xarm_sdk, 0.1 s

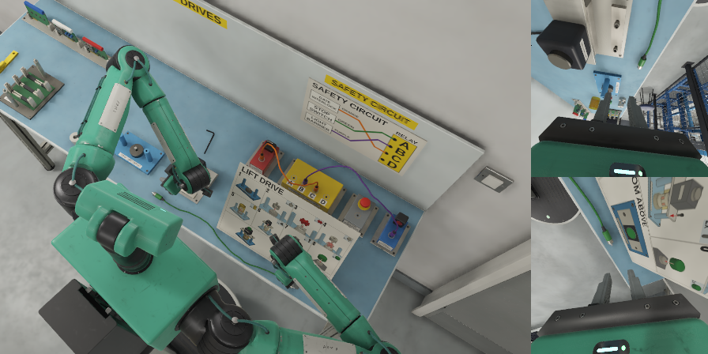R 362 -276 129, 5 -33 -94, 100 -6 8, 30. L 324 271 138, -7 64 -76, -99 -13 -2, 31. Base. Camera 16 -362 1637, 32 24 -92, 67 -74 4
right.set_servo_cartesian([362.4, -275.8, 129.1, 175.4, 18.8, 85.0])
right.set_gripper_position(234)
left.set_servo_cartesian([323.6, 270.7, 138.4, -178.6, 40.3, -81.6])
left.set_gripper_position(237)
base.move(0.0, 0.0, 0.0)

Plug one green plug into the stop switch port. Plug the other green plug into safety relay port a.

right.set_servo_cartesian([342.2, -252.5, 97.9, 170.6, 23.0, 88.8])
left.set_servo_cartesian([291.9, 279.7, 101.1, -179.0, 40.9, -81.3])
base.move(-0.1, -0.1, 0.0)
